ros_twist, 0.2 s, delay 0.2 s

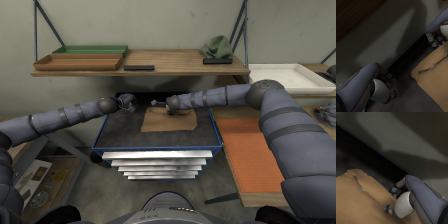R 624 -3 984, 11 9 -99, 99 1 11, 19, tips 15 21 125, 21 55 126, 4 55 126, -13 52 121, -28 50 109. L 612 210 1029, 29 -8 -95, -92 23 -30, 15, tips 15 -32 125, 21 -61 125, 4 -62 125, -13 -62 122, -28 -64 109. Base. Head 0 49. Camera 126 0 1527, 66 0 -75, 0 -100 0

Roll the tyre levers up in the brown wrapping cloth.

right_twist: {linear: {x: -0.001, y: 0.002, z: -0.006}, angular: {x: -0.05, y: -0.04, z: 0.00}}
right_gripper: {position: 0.040}
right_thumb: {thumb_x: 0.000, thumb_y: -0.042, thumb_z: 0.001}
right_index: {index_x: 0.000, index_y: 0.062, index_z: -0.002}
right_middle: {middle_x: 0.000, middle_y: 0.044, middle_z: -0.001}
right_ring: {ring_x: 0.005, ring_y: 0.046, ring_z: -0.004}
right_little: {little_x: 0.006, little_y: 0.067, little_z: -0.004}
left_twist: {linear: {x: 0.000, y: 0.000, z: 0.000}, angular: {x: 0.00, y: 0.00, z: 0.00}}
left_gripper: {position: 0.015}
left_thumb: {thumb_x: 0.000, thumb_y: 0.000, thumb_z: 0.000}
left_index: {index_x: 0.000, index_y: 0.000, index_z: 0.000}
left_middle: {middle_x: 0.000, middle_y: 0.000, middle_z: 0.000}
left_ring: {ring_x: 0.000, ring_y: 0.000, ring_z: 0.000}
left_little: {little_x: 0.000, little_y: 0.000, little_z: 0.000}
cmd_vel: {linear: {x: 0.000, y: 0.000}, angular: {z: 0.00}}
head: {pan: 0.00, tilt: 0.00}
